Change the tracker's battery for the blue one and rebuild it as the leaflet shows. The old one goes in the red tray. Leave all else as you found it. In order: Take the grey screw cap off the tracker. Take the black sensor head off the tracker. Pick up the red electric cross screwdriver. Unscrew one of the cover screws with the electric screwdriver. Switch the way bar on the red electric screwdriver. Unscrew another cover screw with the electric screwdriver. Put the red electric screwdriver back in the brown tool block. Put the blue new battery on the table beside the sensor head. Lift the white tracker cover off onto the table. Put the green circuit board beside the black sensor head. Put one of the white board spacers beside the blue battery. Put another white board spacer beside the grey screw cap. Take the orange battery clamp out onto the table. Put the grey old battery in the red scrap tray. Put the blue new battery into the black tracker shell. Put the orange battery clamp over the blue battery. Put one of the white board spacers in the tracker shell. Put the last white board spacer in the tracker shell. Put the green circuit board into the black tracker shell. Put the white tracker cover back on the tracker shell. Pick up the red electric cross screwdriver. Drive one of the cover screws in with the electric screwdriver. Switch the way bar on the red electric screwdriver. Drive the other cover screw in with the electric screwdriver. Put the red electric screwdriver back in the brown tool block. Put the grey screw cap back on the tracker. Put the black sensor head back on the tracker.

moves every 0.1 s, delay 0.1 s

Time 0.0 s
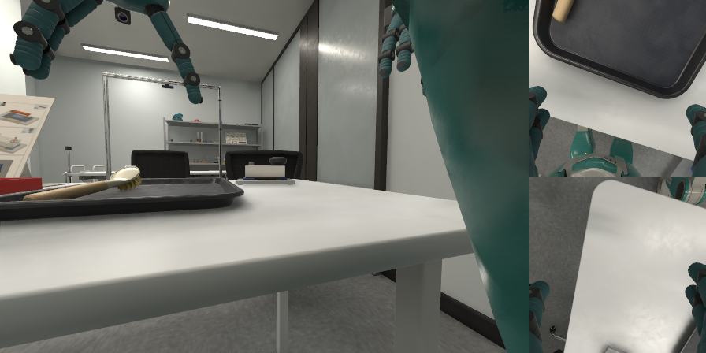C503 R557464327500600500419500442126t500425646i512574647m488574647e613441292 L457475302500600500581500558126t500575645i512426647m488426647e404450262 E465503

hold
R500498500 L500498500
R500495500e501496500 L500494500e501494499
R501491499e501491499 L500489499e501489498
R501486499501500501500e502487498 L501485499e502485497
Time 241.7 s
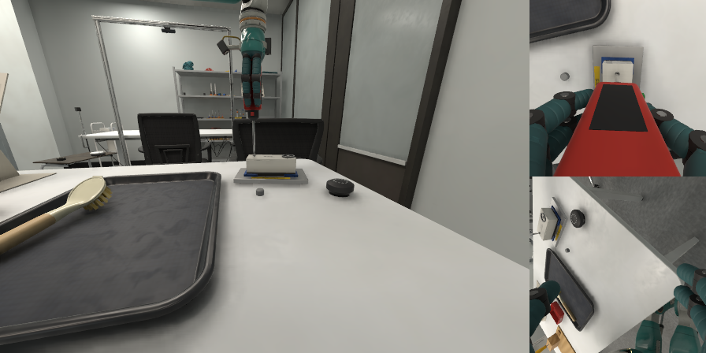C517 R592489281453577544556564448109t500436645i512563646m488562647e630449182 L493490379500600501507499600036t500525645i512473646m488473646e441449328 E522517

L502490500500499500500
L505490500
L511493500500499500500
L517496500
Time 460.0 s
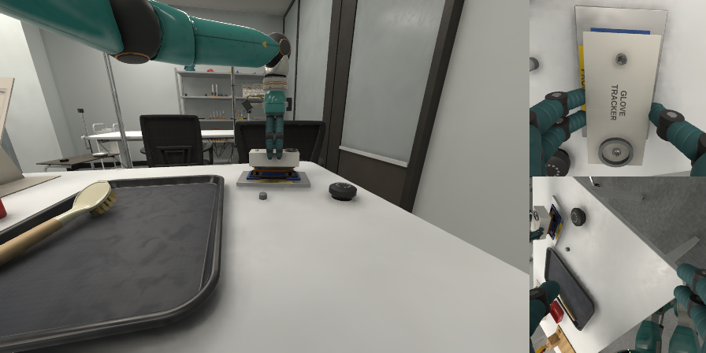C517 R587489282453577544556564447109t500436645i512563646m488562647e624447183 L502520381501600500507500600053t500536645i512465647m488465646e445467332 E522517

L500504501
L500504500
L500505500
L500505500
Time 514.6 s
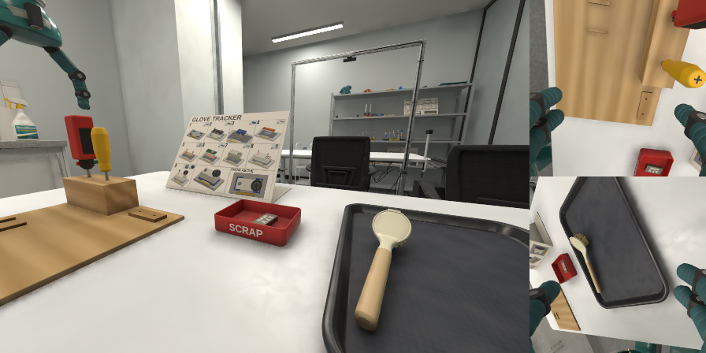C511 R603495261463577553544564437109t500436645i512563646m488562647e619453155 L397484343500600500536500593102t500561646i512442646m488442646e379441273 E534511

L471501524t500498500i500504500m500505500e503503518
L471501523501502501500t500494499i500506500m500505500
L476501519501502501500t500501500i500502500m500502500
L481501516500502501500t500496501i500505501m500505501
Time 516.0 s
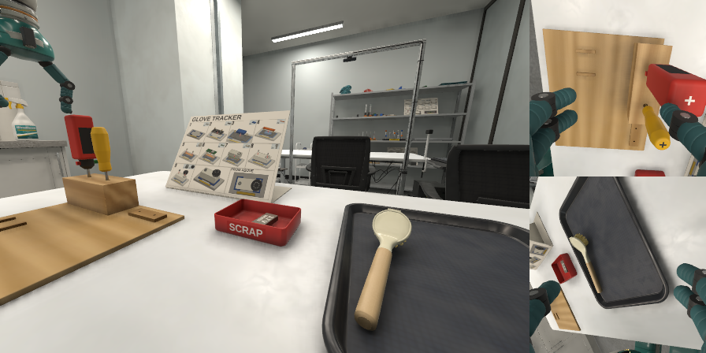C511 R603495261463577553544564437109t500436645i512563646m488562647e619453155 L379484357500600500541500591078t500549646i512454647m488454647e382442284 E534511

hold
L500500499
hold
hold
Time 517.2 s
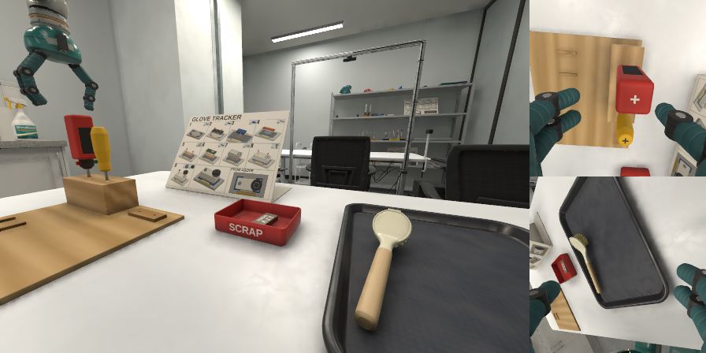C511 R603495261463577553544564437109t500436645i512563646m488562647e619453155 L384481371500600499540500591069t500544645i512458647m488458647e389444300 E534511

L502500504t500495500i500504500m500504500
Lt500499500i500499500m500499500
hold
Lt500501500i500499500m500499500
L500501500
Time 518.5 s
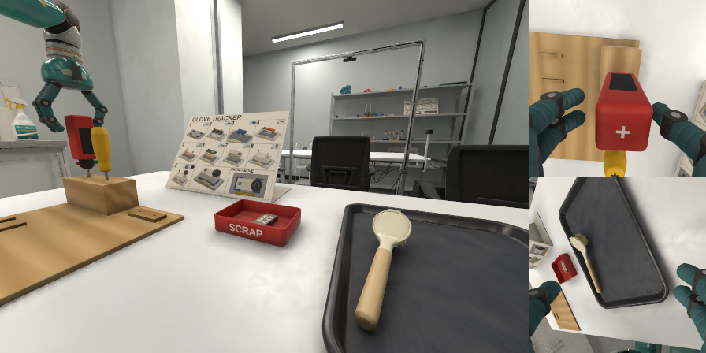C511 R603495261463577553544564437109t500436645i512563646m488562647e619453155 L384498373500600500540500591061t500539646i512461647m488461647e387445299 E534511

L500525501t500501500
L500519500t500501500
L500513500
L500507500
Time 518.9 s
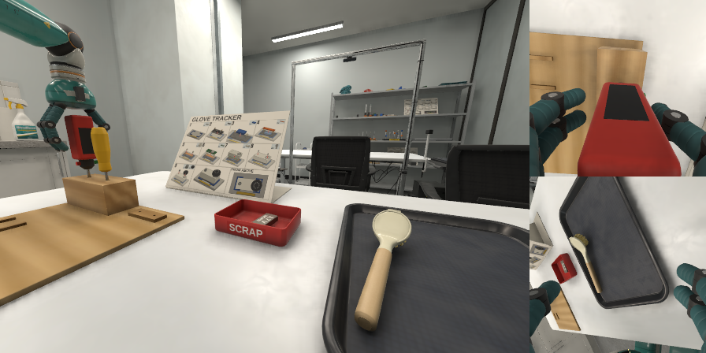C511 R603495261463577553544564437109t500436645i512563646m488562647e619453155 L384507373500600500540500591060t500539645i512462647m488462647e387445299 E534511

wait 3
L500500500
L500501500
L501503500
L501504500
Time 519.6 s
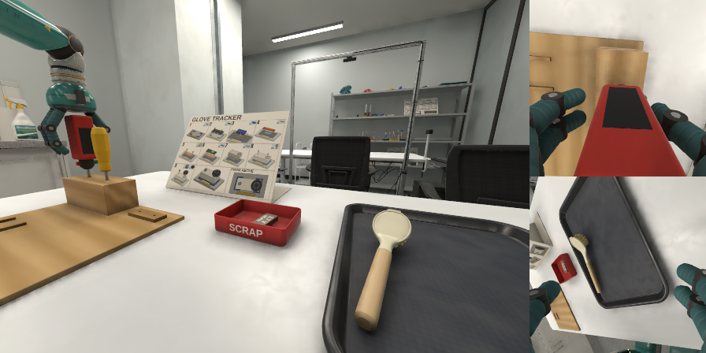C511 R603495261463577553544564437109t500436645i512563646m488562647e619453155 L384508374500600500540500591060t500539645i512462647m488462647e387445299 E534511

L501505500
L501504500
L500503500
L500502500
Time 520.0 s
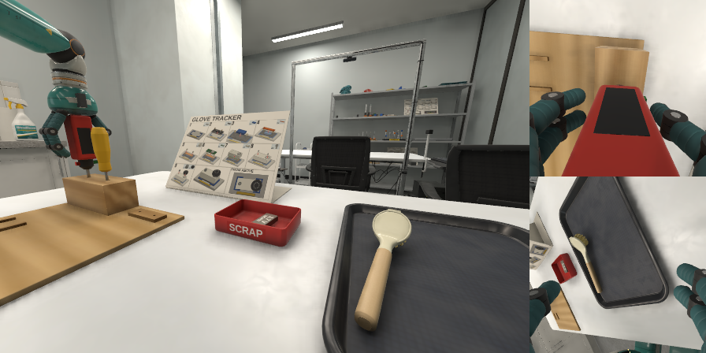C511 R603495261463577553544564437109t500436645i512563646m488562647e619453155 L385510374500600500541500591060t500539645i512462647m488462647e387445299 E534511

hold
hold
hold
L500499500
L500497500
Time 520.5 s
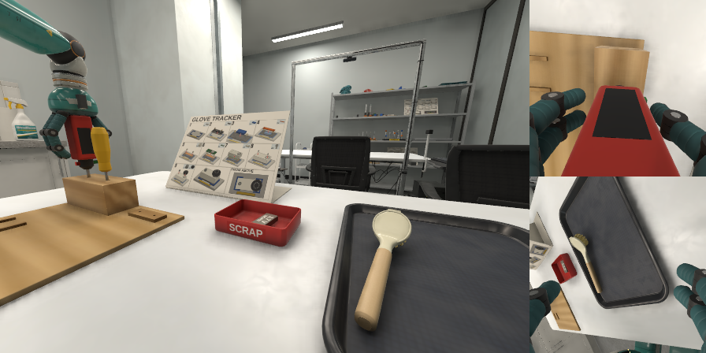C511 R603495261463577553544564437109t500436645i512563646m488562647e619453155 L385510374500600500541500591060t500539645i512462647m488462647e387445299 E534511

hold
hold
hold
Lt500495500i500505500m500505500
hold
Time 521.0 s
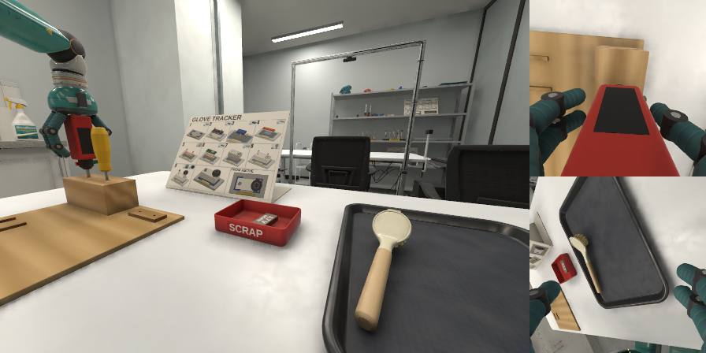C511 R603495261463577553544564437109t500436645i512563646m488562647e619453155 L385509374500600500540500591059t500538645i512463647m488463647e387445299 E534511

Lt500495500i500505500m500505500
Lt500495500i500505500m500505500
Lt500495500i500505500m500505500
Lt500495500i500505500m500505500
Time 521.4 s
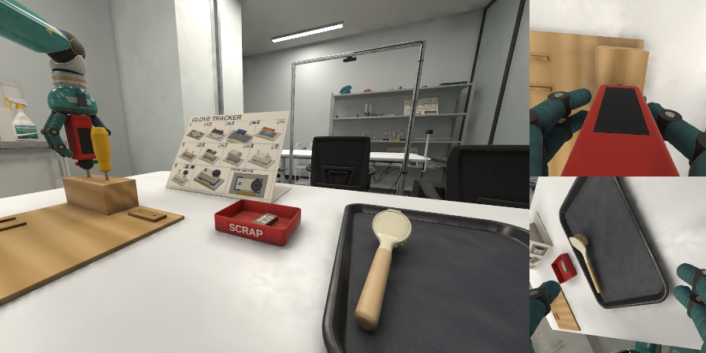C511 R603495261463577553544564437109t500436645i512563646m488562647e619453155 L385509374500600500540500591046t500532646i512469647m488469647e387445299 E534511

Lt500495500i500505500m500505500
Lt500495500i500505500m500505500
Lt500501500i500505500m500505500
Lt500494499i500504499m500504499
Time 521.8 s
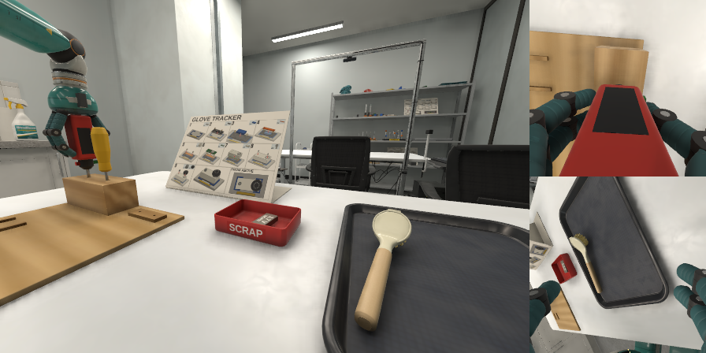C511 R603495261463577553544564437109t500436645i512563646m488562647e619453155 L385509374500600500540500591039t500529646i512473647m488473647e387445299 E534511

Lt500482494i500512496m500512496
Lt500471488i500519493m500519493
Lt500469487i500522492m500522492
Li500523492m500523492
hold
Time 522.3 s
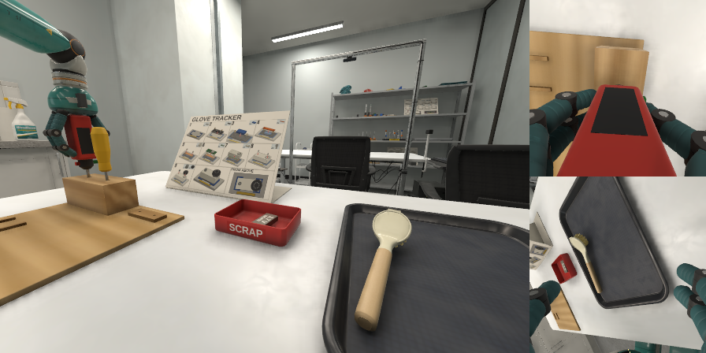C511 R603495261463577553544564437109t500436645i512563646m488562647e619453155 L385510374500600500540500591036t500527645i512474646m488474646e387445299 E534511

hold
L501494500
L501489500
L500487500
L499487500
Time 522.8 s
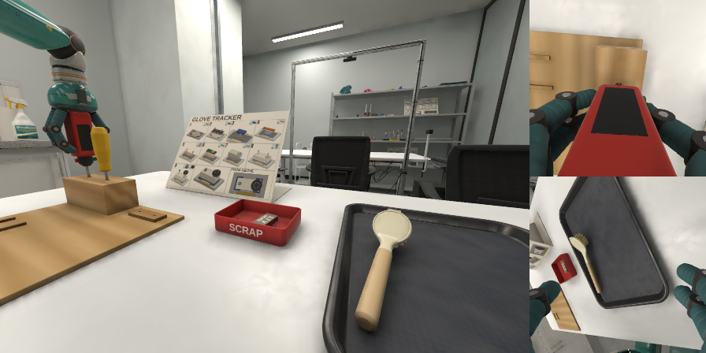C511 R603495260463577553544564437109t500436645i512563646m488562647e619453155 L385506374500600500540500591036t500527645i512474646m488474646e387445299 E534511

L500487500
L500488500
L500492500
hold
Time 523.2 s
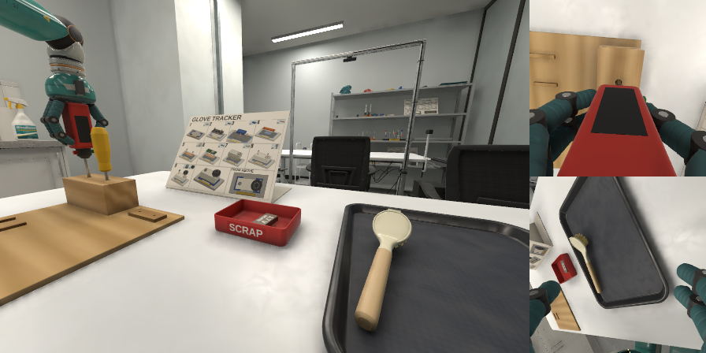C511 R603495261463577553544564437109t500436645i512563646m488562647e619453155 L385502374500600500540500591036t500527645i512474646m488474646e388445299 E534511

hold
hold
L501493500
L501486500
L500477499e499502500
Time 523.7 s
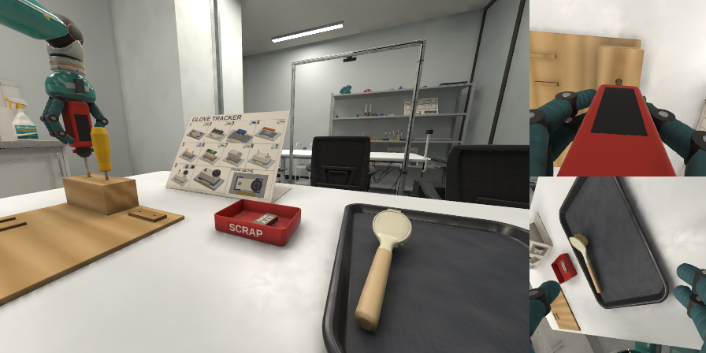C511 R603495261463577553544564437109t500436645i512563646m488562647e619453155 L385500374500600500540500591036t500527645i512474646m488474646e388444299 E534511

L500470498
L497471490
L492477480
L487485471
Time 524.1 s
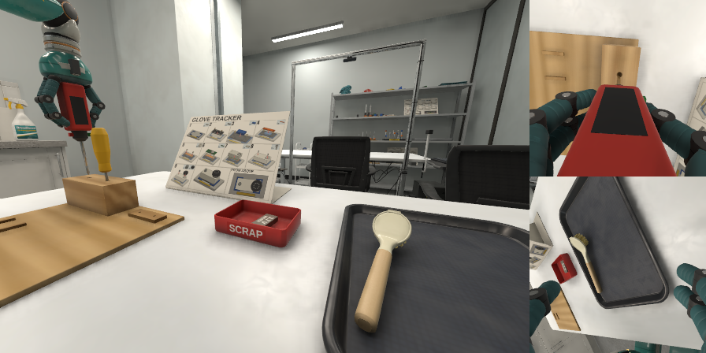C511 R603495261463577553544564437109t500436645i512563646m488562647e619453155 L384490371500600500540500591036t500527645i512474646m488474646e386444296 E534511

L486491465
L491494463
L501494464500499500500e489498464
L516495467500498500500
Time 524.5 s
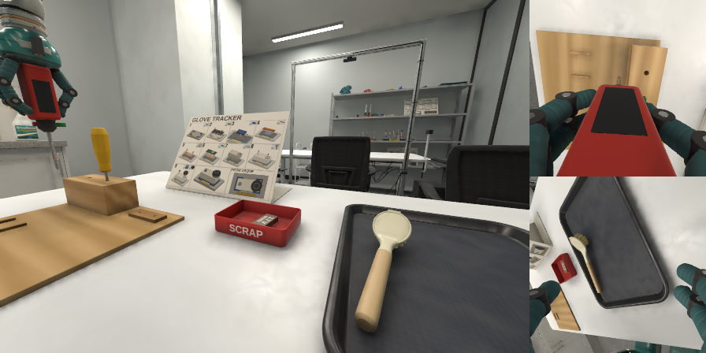C511 R603495260463577553544564437109t500436645i512563646m488562647e619453155 L380486356500600500540500592036t500527645i512474646m488474646e381442280 E534511

L528496471500498500500
L534496474500497499500
L535496477499497499500e498499484
L538497481499497500500
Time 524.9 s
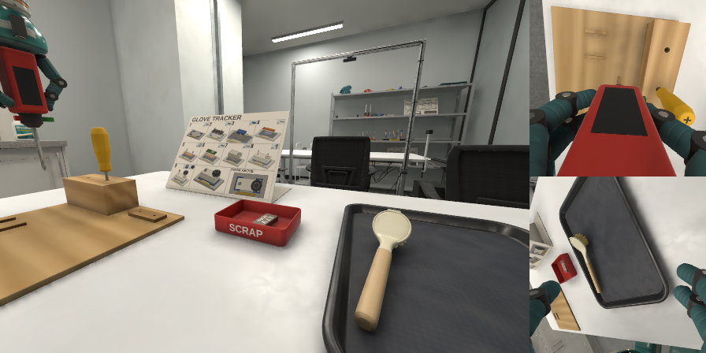C511 R603495261463577553544564437109t500436645i512563646m488562647e619453155 L392484344500600501537499593036t500527645i512474646m488474646e379440270 E534511

L540498485499497500500
L542498488500496499500
L542498490500496499500e501499507
L542498491500497499500
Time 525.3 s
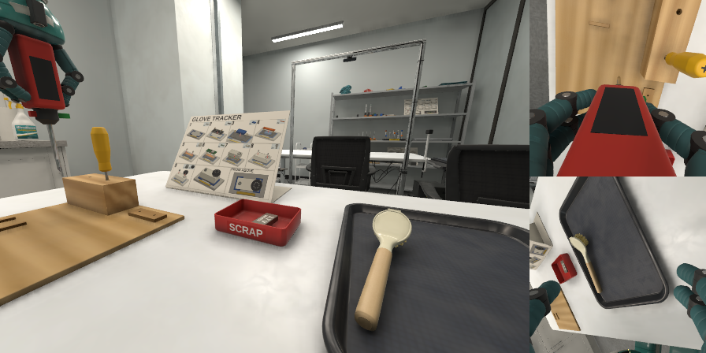C511 R603495261463577553544564437109t500436645i512563646m488562647e619453155 L409483337500600501532499595036t500527645i512474646m488474646e380439270 E534511

L542498492500497499500
L542498491499496500500
L540498491499496500500
L533498492500497499500e504501516
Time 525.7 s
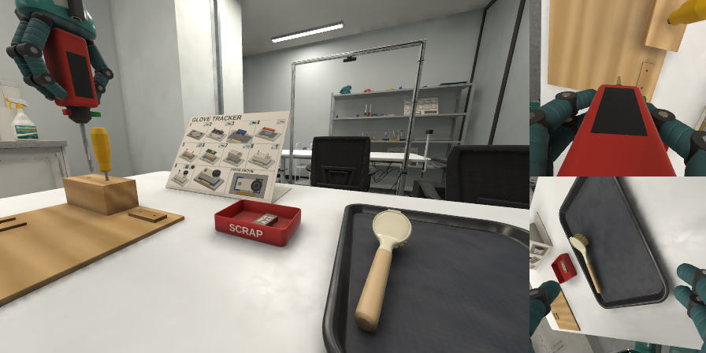C511 R603495260463577553544564437109t500436645i512563646m488562647e619453155 L427483333499600500527500596036t500527645i512474646m488474646e382437277 E534511

L525497493500498499500
L516498495
L509498497
L504499498
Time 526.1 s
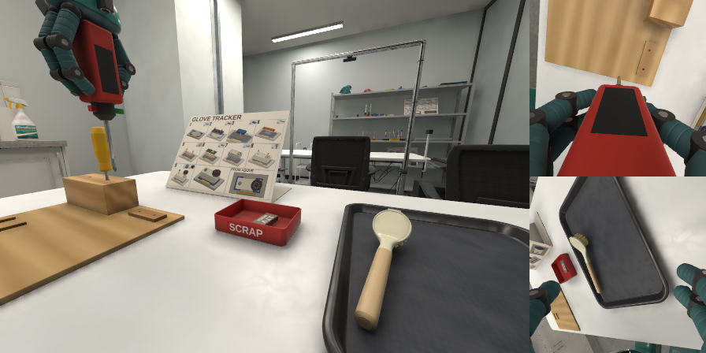C511 R603495261463577553544564437109t500436645i512563646m488562647e619453155 L437483331500600500524500597036t500527645i512474646m488474646e383437281 E534511

L501499499
hold
hold
B500499499
B502495495
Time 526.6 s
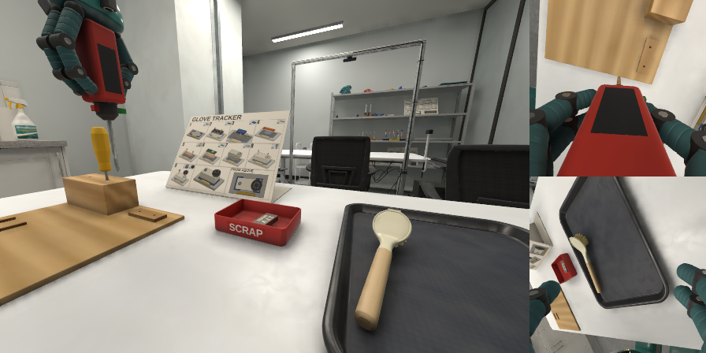C511 R603495261463577553544564437109t500436645i512563646m488562647e619453155 L437482330500600500524500597036t500527645i512474646m488474646e383437281 E534511

B504490488
B505484480
B507478474
B509473469
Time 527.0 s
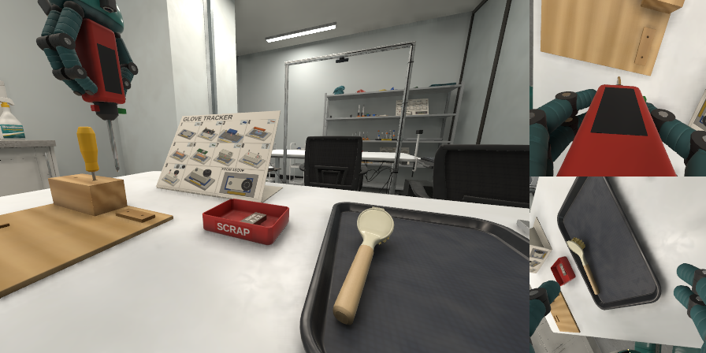C511 R605494259464577553543564436109t500436645i512563646m488562647e620452151 L441482332500600500526500597036t500527645i512474646m488474646e388437284 E534511

B510470465
B510467461
B511465458
B511464457
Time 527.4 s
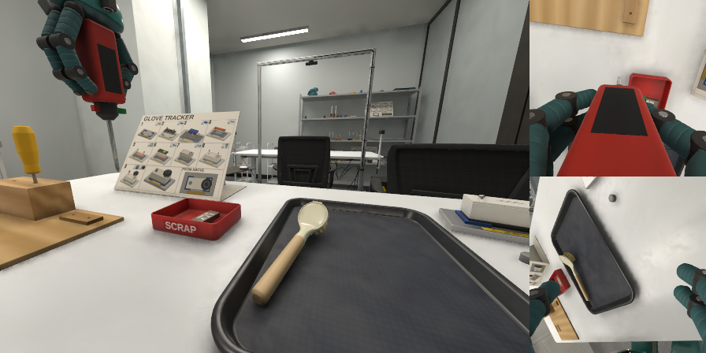C511 R606493255465577554541564435109t500436645i512563646m488562647e619451147 L444481332500600500528500596036t500527645i512474646m488474646e391436285 E534511

B512464457
B511465458
B511466460
B510468462
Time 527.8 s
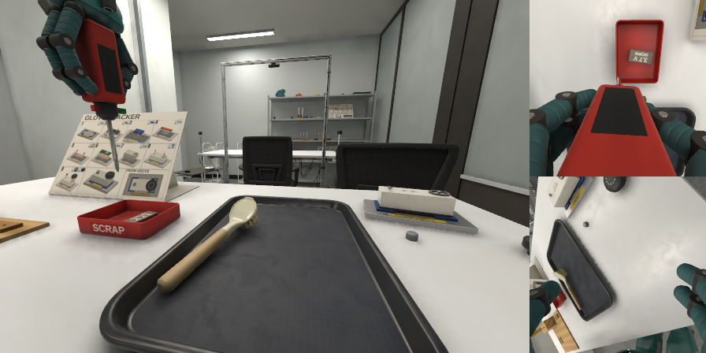C511 R607493259464577553542564436109t500436645i512563646m488562647e622451151 L443481332500600500526500596036t500527645i512474646m488474646e390435285 E534511

B509472466
B508476471
B506481477
B505486483
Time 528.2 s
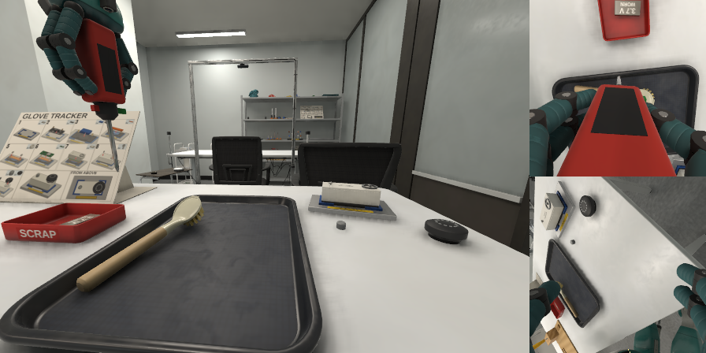C511 R604492257464576553543564437109t500436645i512563646m488562647e619450150 L439479329500600500525500597036t500527645i512474646m488474646e385434281 E534511

B503491490
hold
hold
hold
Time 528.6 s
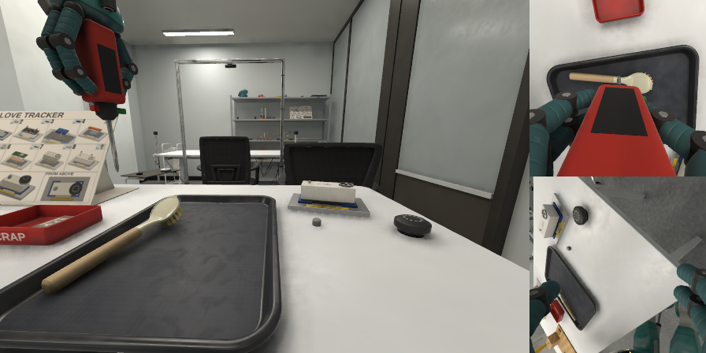C512 R602495260463577553544564437109t500436645i512563646m488562647e618453155 L436482329500600500524500597036t500527645i512474646m488474646e381437279 E534511

hold
hold
E497501
E482509
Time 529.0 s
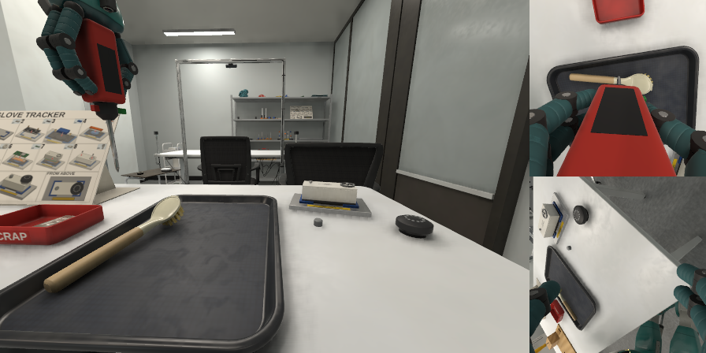C512 R602493263462577552545564438109t500436645i512563646m488562647e619451158 L435480331500600500523500597036t500527645i512474646m488474646e382435281 E534511

E462518
E449524
E457520
hold
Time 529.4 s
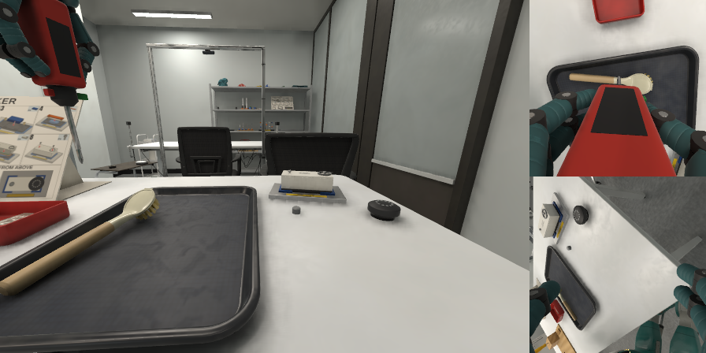C514 R599493269458577549549564441109t500436645i512563646m488562647e624451165 L427481323500600500515500599036t500527645i512474646m488474646e377436268 E526516

hold
hold
hold
hold
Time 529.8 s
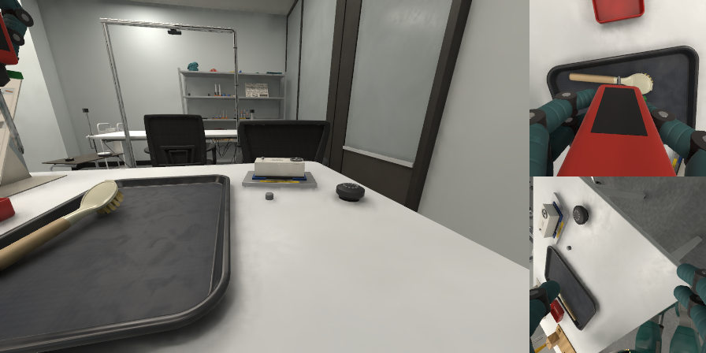C517 R591494280453577544556564447109t500436645i512563646m488562647e629452180 L415482314500600500504500600036t500527645i512474646m488474646e372436254 E522517

hold
L503499502500502500500
L506499505500505500500
L511499508500508500500
L516499511500511500500
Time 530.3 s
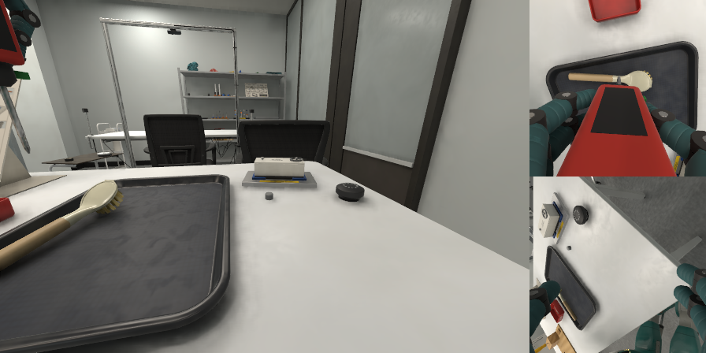C517 R591494280453577544556564448109t500436645i512563646m488562647e629452180 L417482316500600500510500599036t500527645i512474646m488474646e372437258 E522517

L519500513500513500500
L521500515500515500500
L521499515500515500500
L521499516500515500500
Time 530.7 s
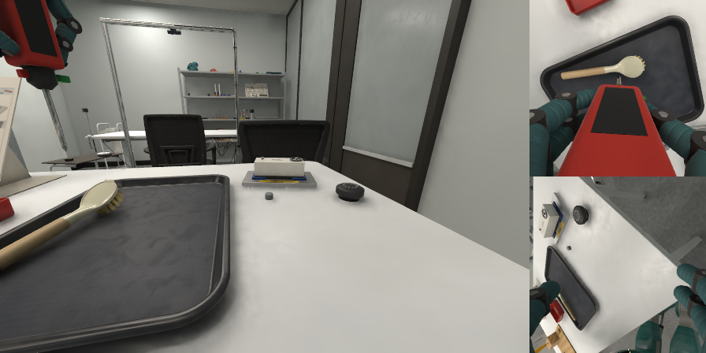C517 R591494280453577544556564447109t500436645i512563646m488562647e629452180 L426482322500600500531500595035t500527645i512474646m488474646e374439271 E522517

L521499516500515500500
L521499515500515500500
L522499515501515500500
L522499515501516500500
